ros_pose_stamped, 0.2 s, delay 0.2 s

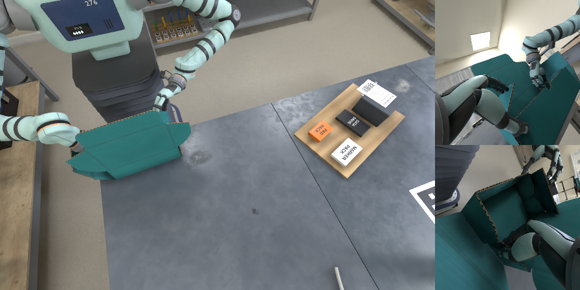R 456 -78 800, 26 -18 -95, -2 98 -19, 0, tips 13 32 104, 18 42 105, 5 42 104. L 358 120 851, 53 -55 -65, -59 31 -74, 75, tips 15 4 104, 17 -81 106, 3 -87 105. Base. Camera 867 176 1483, -46 14 -88, 31 95 -2
right_pose: {position: {x: 0.4562, y: -0.0784, z: 0.8003}, orientation: {x: -0.025, y: 0.987, z: -0.093, w: 0.130}}
right_gripper: {position: 0.0000}
right_thumb: {thumb_x: 0.0132, thumb_y: 0.0325, thumb_z: 0.1042}
right_index: {index_x: 0.0179, index_y: 0.0418, index_z: 0.1050}
right_middle: {middle_x: 0.0054, middle_y: 0.0423, middle_z: 0.1036}
left_pose: {position: {x: 0.3581, y: 0.1198, z: 0.8511}, orientation: {x: -0.428, y: 0.801, z: -0.404, w: 0.112}}
left_gripper: {position: 0.0754}
left_thumb: {thumb_x: 0.0151, thumb_y: 0.0039, thumb_z: 0.1036}
left_index: {index_x: 0.0174, index_y: -0.0808, index_z: 0.1059}
left_middle: {middle_x: 0.0031, middle_y: -0.0873, middle_z: 0.1054}
base: {forward: 0.0000, left: 0.0000, turn_left: 0.000}

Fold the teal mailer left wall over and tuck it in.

right_pose: {position: {x: 0.4563, y: -0.0792, z: 0.7931}, orientation: {x: -0.026, y: 0.987, z: -0.094, w: 0.127}}
right_thumb: {thumb_x: 0.0169, thumb_y: 0.0646, thumb_z: 0.0861}
right_index: {index_x: 0.0150, index_y: 0.0211, index_z: 0.0931}
right_middle: {middle_x: 0.0045, middle_y: 0.0351, middle_z: 0.0999}
left_pose: {position: {x: 0.3607, y: 0.1159, z: 0.8456}, orientation: {x: -0.412, y: 0.828, z: -0.366, w: 0.099}}
left_gripper: {position: 0.0735}
left_thumb: {thumb_x: 0.0140, thumb_y: 0.0037, thumb_z: 0.1036}
left_index: {index_x: 0.0184, index_y: -0.0769, index_z: 0.1064}
left_middle: {middle_x: 0.0031, middle_y: -0.0875, middle_z: 0.1053}
base: {forward: 0.0000, left: -0.0002, turn_left: 0.000}
